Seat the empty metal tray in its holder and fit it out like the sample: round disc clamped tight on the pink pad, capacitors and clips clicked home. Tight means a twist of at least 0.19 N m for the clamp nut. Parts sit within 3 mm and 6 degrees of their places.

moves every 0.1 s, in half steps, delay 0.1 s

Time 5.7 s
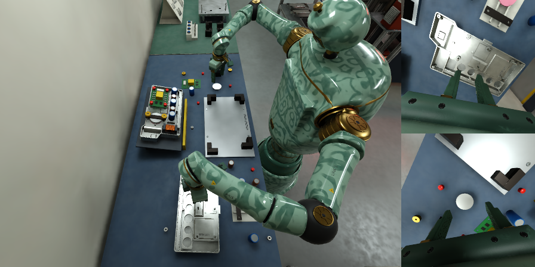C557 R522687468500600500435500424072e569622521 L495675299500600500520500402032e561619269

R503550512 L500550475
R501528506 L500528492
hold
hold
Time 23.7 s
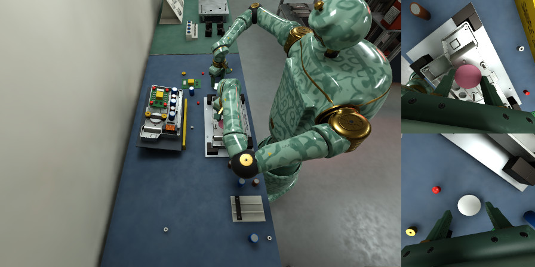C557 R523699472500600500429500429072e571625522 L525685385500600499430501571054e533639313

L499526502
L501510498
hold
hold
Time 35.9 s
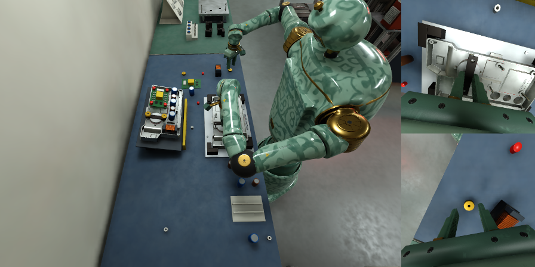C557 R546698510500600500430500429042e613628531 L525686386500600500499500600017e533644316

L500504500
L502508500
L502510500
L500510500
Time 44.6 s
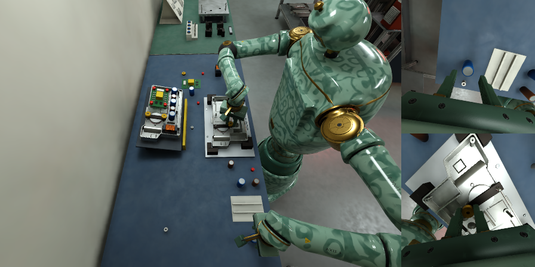C557 R533688387499600501414499550023e530638458 L545689267500600500499500600047e614613254

R501502498500614500500e504518499
R502502500500612500500e500504500
R500502500500612500500e500502500
R500502500502612500500e500504500
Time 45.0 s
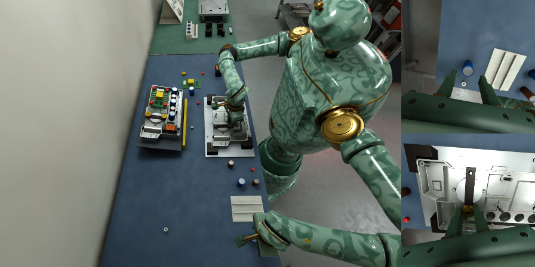C557 R533688387500600500481500598023e531642458 L545689267500600500499500600047e614613254

R500502500500614500500e500502500
R500502500500614500500e500500500
R500502500502612500500e500500500
R500502500502612500500e500500500
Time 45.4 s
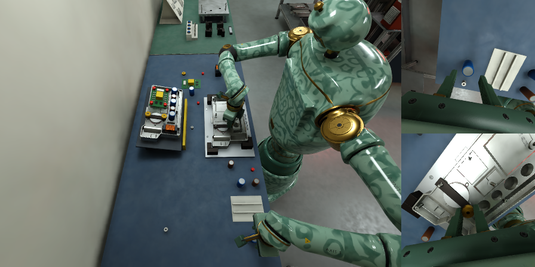C557 R533688387500600500562500579023e531643458 L545689267500600500499500600047e614613254

R500502500501614498500e500500500
R500502500501614498500
R502502500502604500500
R502502500502566500500
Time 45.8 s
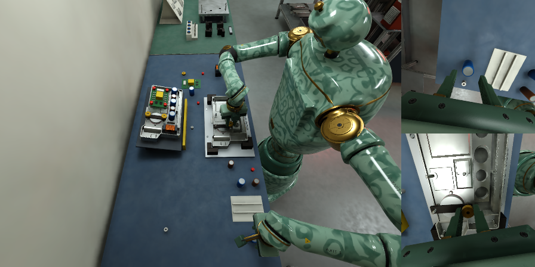C557 R533688387499600500600501506023e532644458 L545689267500600500499500600047e614613254

hold
R502502500500504498500
hold
R500500500500500500500
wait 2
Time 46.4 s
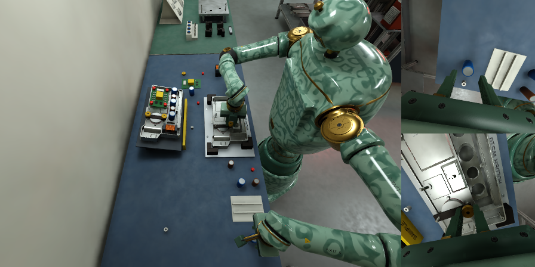C557 R533688387499600500599501487023e532646457 L545689267500600500499500600047e614613254

hold
hold
hold
hold
hold
R500500500500500500514
R500500500500500500510
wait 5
R502500501500470500500
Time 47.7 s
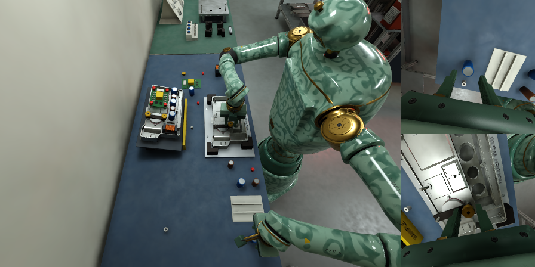C557 R532688387499600500599501487033e532646457 L545689267500600500499500600047e614613254

R502500501500426498500
R502500501500398498500
R500500500498388500500
R500500500498388500500
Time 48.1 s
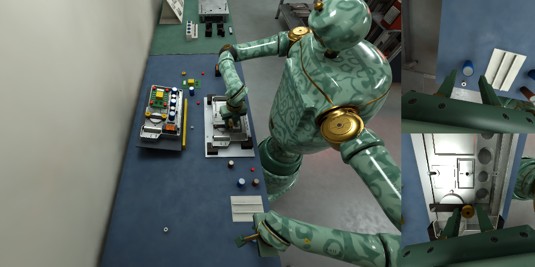C557 R533688387500600500594500534033e531642458 L545689267500600500499500600047e614613254

R500498502500390500500
R500498502498390500500
R500500500498388500500
R500500500498388500500
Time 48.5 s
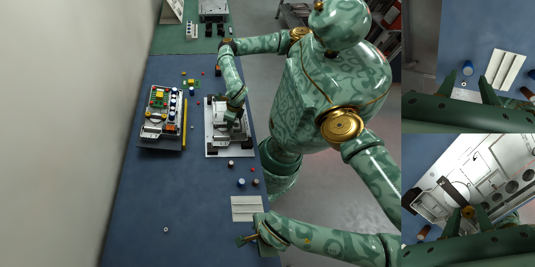C557 R533688387500600500536500593033e530634458 L545689267500600500499500600047e614613254

R500498500500388500500
R500498502500388500500e499474496
R502498501498390500500
R502500501498390499500
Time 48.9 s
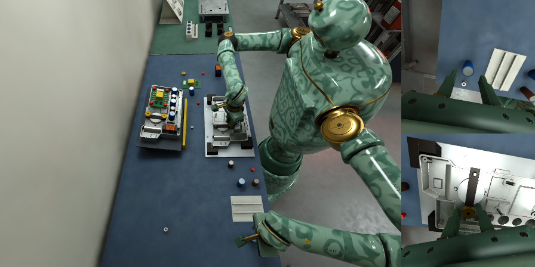C557 R533688387500600501453499588033e529626458 L545689267500600500499500600047e614613254

R500500500498388500500
R500498500498388500500
R500498500500390500500
R500498500500390500500
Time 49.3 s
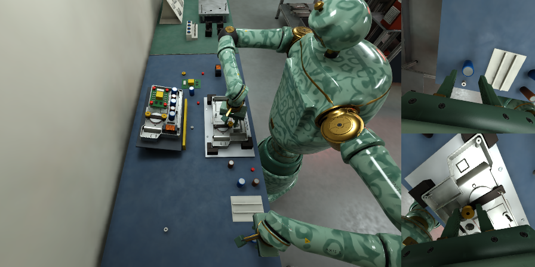C557 R533688387500600500403500523033e529620457 L545689267500600500499500600047e614613254

R500498500498388500500
R500500502498388500500
R500500502500390500500
R500498500500388500500
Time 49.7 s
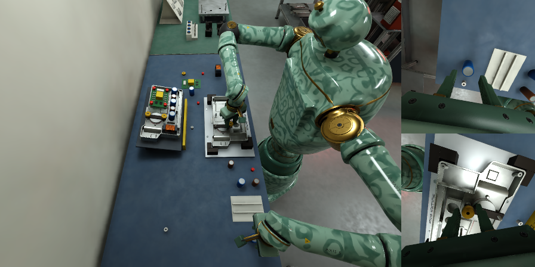C557 R533688387500600500419500442033e530614456 L545689267500600500499500600047e614613254

R500498500500388500500
R500498500500388498500
R500500502500388498500
R500498500498390500500
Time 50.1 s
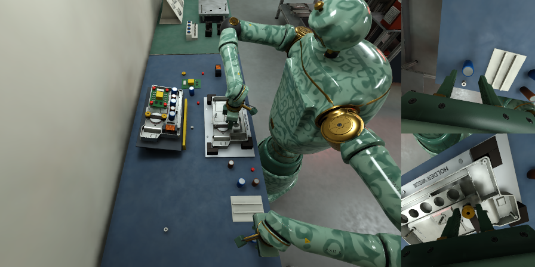C557 R533688387500600500491500400033e530610454 L545689267500600500499500600047e614613254

R500498500498390500483
R502500501500418500500
R500500502500462500500
hold
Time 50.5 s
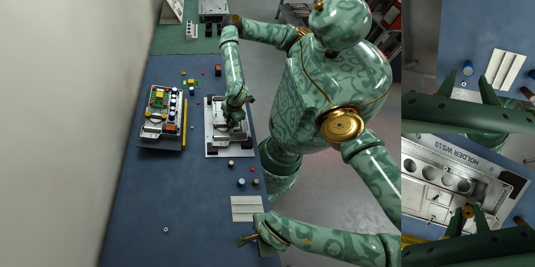C557 R533688387500600500562500421024e531606453 L545689267500600500499500600047e614613254

hold
R500500502500532500490e498510500
R500500502500578500500
R500500502502606500500
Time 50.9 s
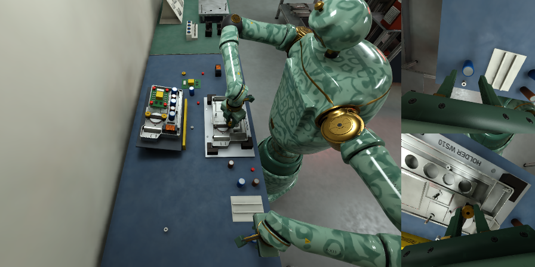C557 R533688387500600500558500418024e531607453 L545689267500600500499500600047e614613254

R500500502502616500500
R502500500502616500500
R502500500502614500500e496526507
R502500500502614500500
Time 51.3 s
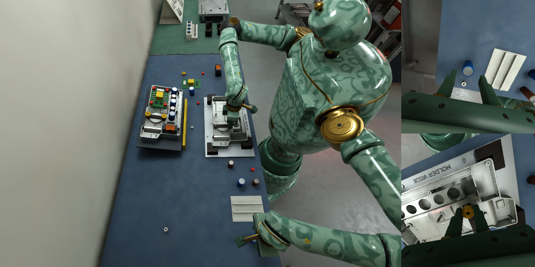C557 R533688387500600500477500403023e530610455 L545689267500600500499500600047e614613254

R502500500502614500500
R502500500500614500500
R502500500500614500500
R502500500502614500500
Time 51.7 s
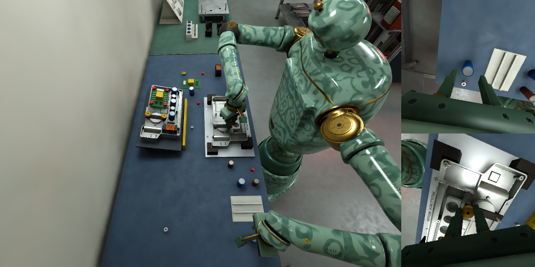C557 R533688387500600500411500455023e530615456 L545689267500600500499500600047e614613254

R502500500500616500500
R502500500500614500500
R502500500500614500500e499534504
R501500498500614500500
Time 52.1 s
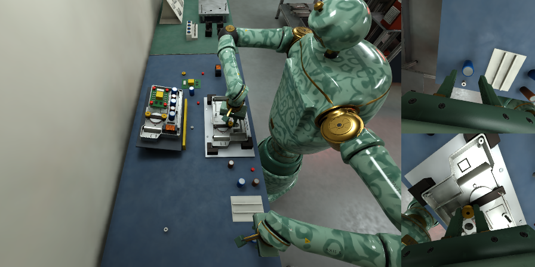C557 R533688387500600500408500540023e529621457 L545689267500600500499500600047e614613254

R501500498502614500500
R502500500502614500500
R502500500500614500500
R502500500500614500500
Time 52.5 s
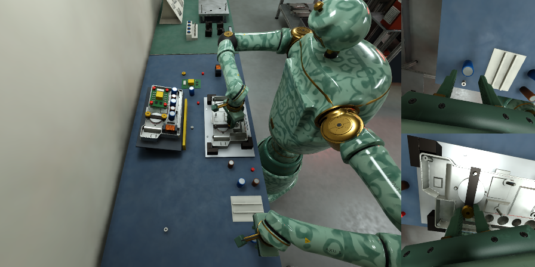C557 R533688387500600500461500592023e529628458 L545689267500600500499500600047e614613254

R502500500502614500500
R502500500501614498500e506542499
R502500500500614498500
R502500500500614500500
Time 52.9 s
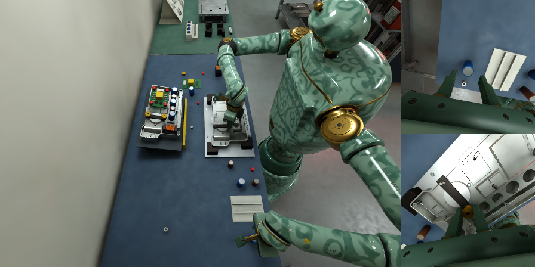C557 R533688387500600500555500583023e530635459 L545689267500600500499500600047e614613254

R502500500501614498500
R502500500501614498500
R502500500500614500500
R504500499500584500500
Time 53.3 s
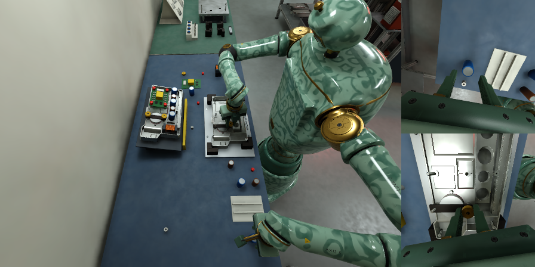C557 R532688387500600500599500511023e532643458 L545689267500600500499500600047e614613254

R504500499500538498500
hold
hold
R504500499500498498514
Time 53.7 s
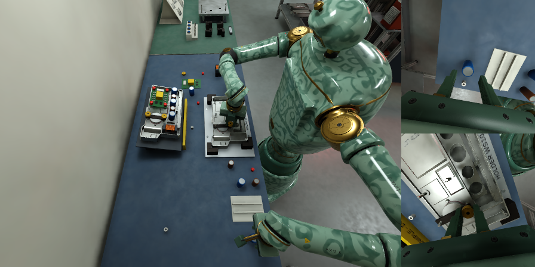C557 R532688387499600500596501472023e532647457 L545689267500600500499500600047e614613254

R504500499500498498510
hold
R500498500
hold
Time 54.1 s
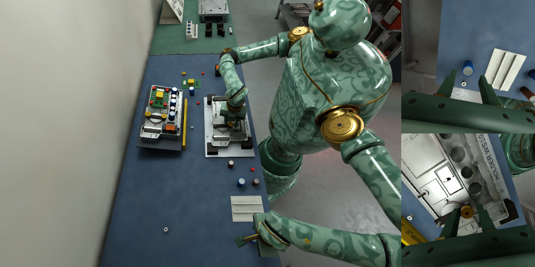C557 R533688387500600500596500473037e533647457 L545689267500600500499500600047e614613254

hold
R500500500500488502500
R500500500500446500500
R502498500500406500500
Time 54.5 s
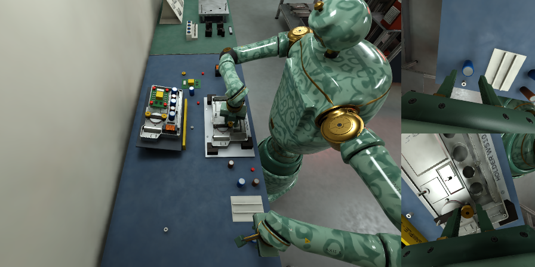C557 R533688387500600500598500482033e532646457 L545689267500600500499500600047e614613254

R500498502498388500500e493470504
R500500502498386500500
R500500502498386500500
R500498500500386500500
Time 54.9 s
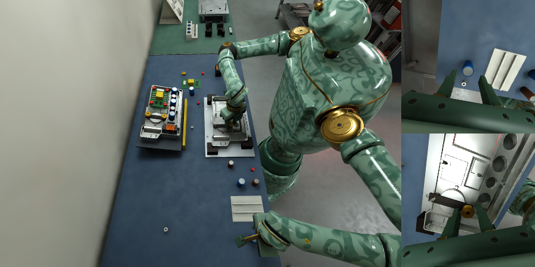C557 R533688387500600500579500561033e531640458 L545689267500600500499500600047e614613254

R502498500500386500500
R500498500498386500500
R500498502498386500500
R500498502500386500500
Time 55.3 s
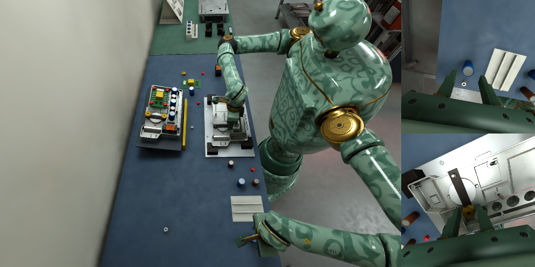C557 R533688387500600500503500600033e529631458 L545689267500600500499500600047e614613254

R500500500500386500500
R500500500498386499500
R500498502498384499500
R500498502498386500500
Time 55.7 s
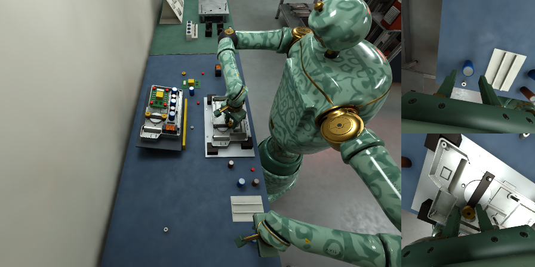C557 R533688387500600500425500566033e529624458 L545689267500600500499500600047e614613254

R502498500498386500500e501478496
R500498500498386500500
R500500500500386500500
R500500502500386500500
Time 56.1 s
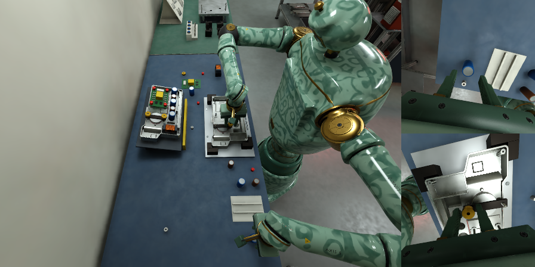C557 R533688387500600500400500496033e529618457 L545689267500600500499500600047e614613254

R500498500498386500500
R500498500498386500500
R500498500500384500500
R502500500500384500500
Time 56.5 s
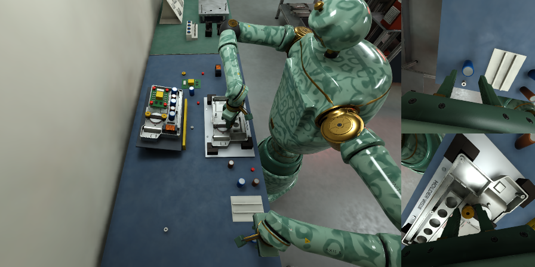C557 R533688387500600500448500415033e530612455 L545689267500600500499500600047e614613254

R500498502500386500500
R500498502500386500500
R500498500498386499500
R500500500500396498483
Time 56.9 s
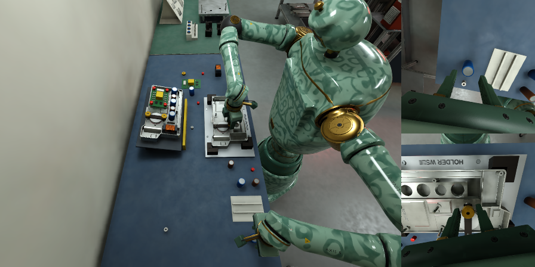C557 R533688387500600500533500405033e531608454 L545689267500600500499500600047e614613254

R500500500500438500500
hold
R502500501500498500500
R502500501500510500500
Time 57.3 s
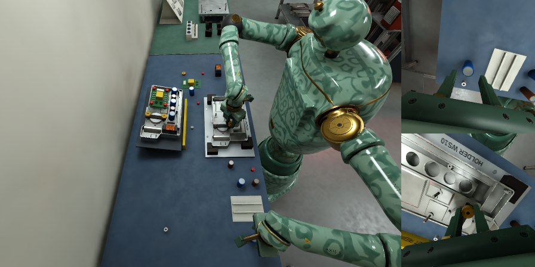C557 R533688387500600500566500425023e531606453 L545689267500600500499500600047e614613254

R502500501500554500490
R502500501500596500500e496522507
R502500500502612500500
R502500500502614500500
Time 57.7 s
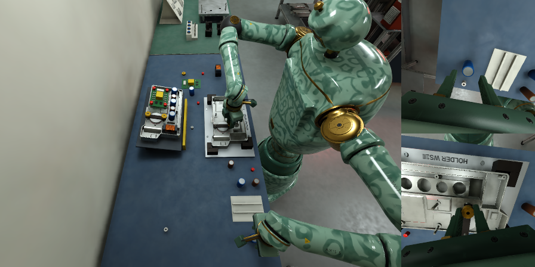C557 R533688387500600500523500403023e531608454 L545689267500600500499500600047e614613254

R502500500502616500500
R502500500502616500500
R502500500502616500500
R502500500502616500500
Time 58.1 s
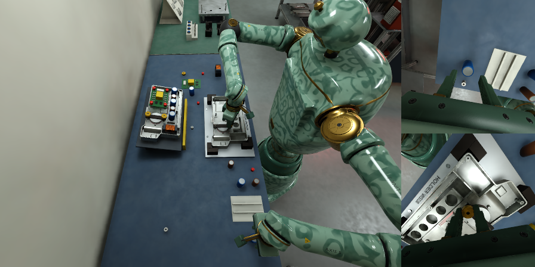C557 R532688387500600500440500420023e530612455 L545689267500600500499500600047e614613254

R502500500502616500500
R502500500502616500500e497530505
R501500498502616500500
R501500498501616498500
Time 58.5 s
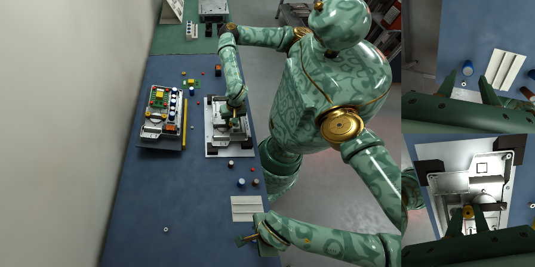C557 R533688387499600500401499484023e529617457 L545689267500600500499500600047e614613254

R501500498500616498500
R501500498500616500500
R501500498500614500500
R501500498500614500500
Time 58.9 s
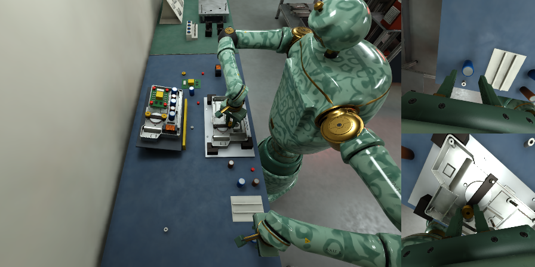C557 R533688387500600500432500573023e529623458 L545689267500600500499500600047e614613254

R501500498502616500500
R501500498501616498500e502540501
R502500500500616500500
R502500500500616500500
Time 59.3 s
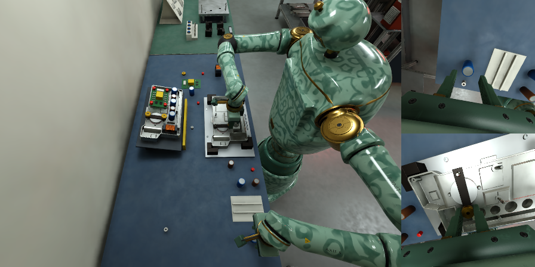C557 R533688387500600500501500600023e529630458 L545689267500600500499500600047e614613254

R502500500500616500500
R502500500502616500500
R502500500502616500500
R502500500501616498500
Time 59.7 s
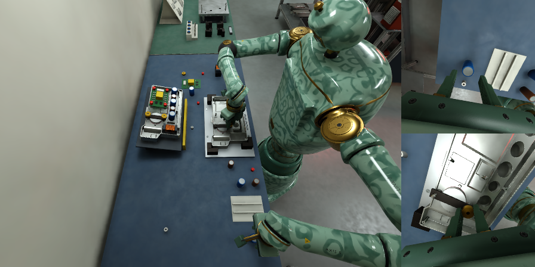C557 R532688387499600500584500554023e530637458 L545689267500600500499500600047e614613254

R504500499500616498500e509544494
R504500499500604500500
R502500500500562498500
R502500500500522498500
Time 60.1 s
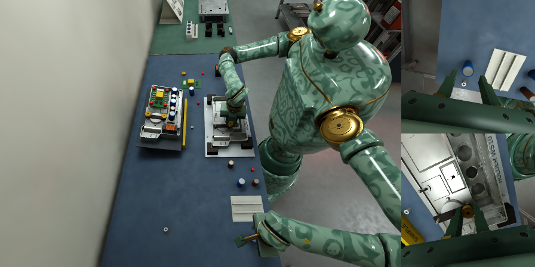C557 R532689387499600500598501479023e532645458 L545689267500600500499500600047e614613254

hold
hold
R502500500500500498515
R502500500500500498510
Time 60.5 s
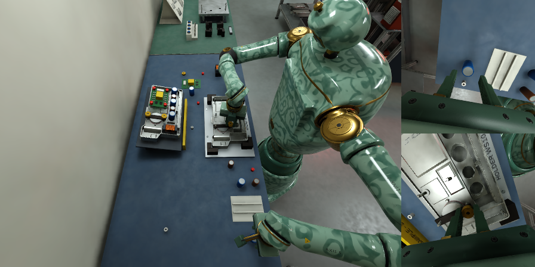C557 R532689387499600500597501475024e532646458 L545689267500600500499500600047e614613254

hold
hold
R502498500500488500500
R502498500500446500500
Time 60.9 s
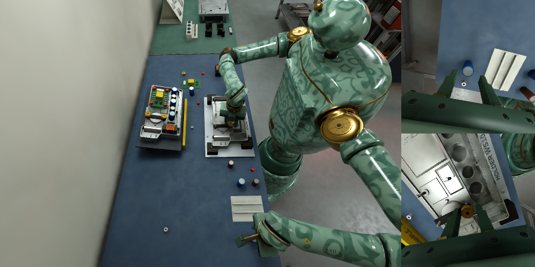C557 R533689387500600500597500476033e532647457 L545689267500600500499500600047e614613254

R500498500500406500500
R499498502498390500500
R500500502498386500500
R502500501498384500500
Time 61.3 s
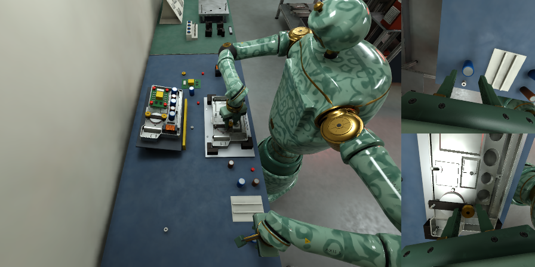C557 R533689387500600500590500544033e531640458 L545689267500600500499500600047e614613254

R500498500498386500500
R500498500500388500500
R500498502500386500500e498472499
R500498502498386500500
